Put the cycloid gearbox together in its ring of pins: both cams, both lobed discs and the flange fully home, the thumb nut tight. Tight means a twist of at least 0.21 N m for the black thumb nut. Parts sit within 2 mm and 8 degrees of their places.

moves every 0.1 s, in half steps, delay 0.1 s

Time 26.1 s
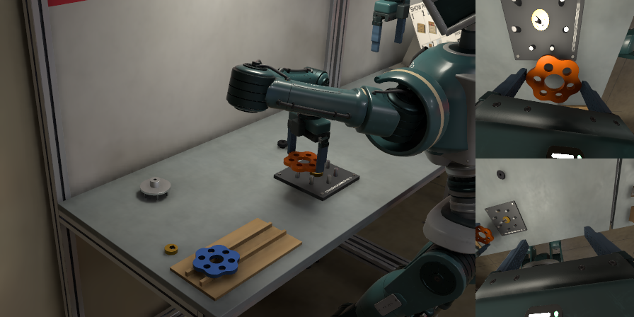C528 R605622663500600500570500572110e672589688 L549679597499600499558500418104e506604538

L544500585502480499500e516490607
L537508578503484501500
L532518565502486499500
L521532543502490499500
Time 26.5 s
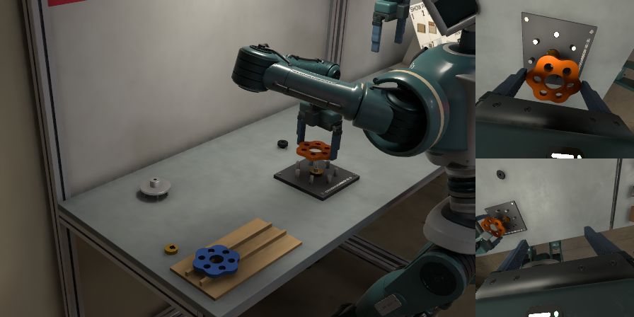C528 R605622663500600500570500572110e672589688 L557681613499600500568500427104e510604558

L512542523500492500500
L503544510501494502500
L501536502
L500526500
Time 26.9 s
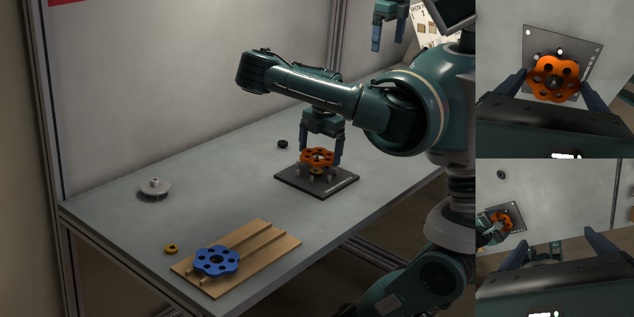C528 R605622663500600500570500572110e672589688 L559689616499600500571501430104e511609563

L497518499
hold
L500502500
hold
